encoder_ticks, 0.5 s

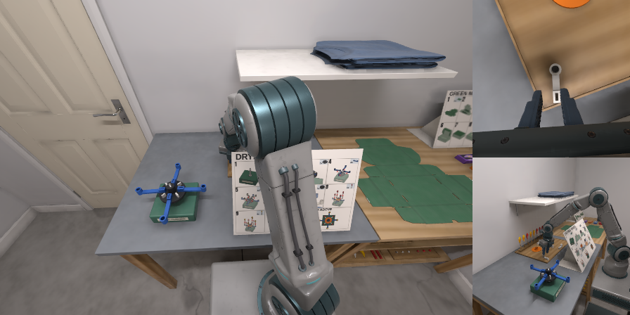R joints -33 22 -19 109 1 39 33, 547 126 73, 20 -6 -98, -31 -95 -1, 25. Torso joints 461. Base. Camera 6 146 616, 72 -4 -69, -5 -100 0
1676,2300,1835,3293,2061,2494,2423,25,461,0,0,2048

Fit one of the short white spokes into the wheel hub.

1669,2313,1827,3300,2054,2477,2446,25,461,0,0,2048
